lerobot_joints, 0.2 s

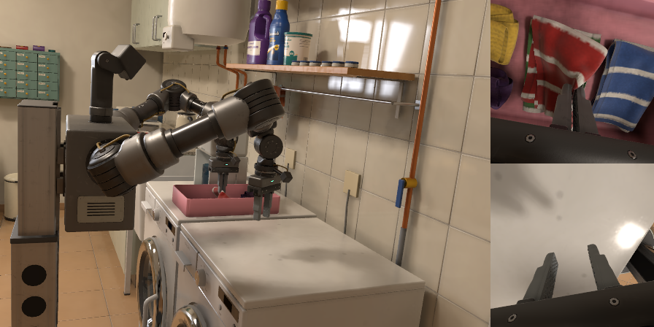R joints 123 22 -115 107 -70 26 48, 505 -168 973, 0 0 -100, -82 -58 0, 41. L joints 121 36 -127 101 -68 22 -119, 535 317 924, 0 0 -100, -100 -1 0, 4. Torso joints 636. Base. Camera -46 -1429 1375, 35 92 -18, 94 -34 8
{"right_j1.pos": 123.0, "right_j2.pos": 21.6, "right_j3.pos": -114.6, "right_j4.pos": 106.5, "right_j5.pos": -70.1, "right_j6.pos": 25.8, "right_j7.pos": 47.7, "right_grip.pos": 37, "left_j1.pos": 121.5, "left_j2.pos": 36.1, "left_j3.pos": -127.0, "left_j4.pos": 100.9, "left_j5.pos": -68.3, "left_j6.pos": 21.7, "left_j7.pos": -118.9, "left_grip.pos": 4, "t1.pos": 636.5, "forward.pos": 0.0, "left.pos": 0.0, "turn_left.pos": 0.0}

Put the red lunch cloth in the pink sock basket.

{"right_j1.pos": 123.0, "right_j2.pos": 21.6, "right_j3.pos": -114.6, "right_j4.pos": 106.5, "right_j5.pos": -70.1, "right_j6.pos": 25.8, "right_j7.pos": 47.7, "right_grip.pos": 37, "left_j1.pos": 121.0, "left_j2.pos": 36.4, "left_j3.pos": -127.0, "left_j4.pos": 101.6, "left_j5.pos": -67.9, "left_j6.pos": 21.0, "left_j7.pos": -118.5, "left_grip.pos": 5, "t1.pos": 636.5, "forward.pos": 0.0, "left.pos": 0.0, "turn_left.pos": 0.0}
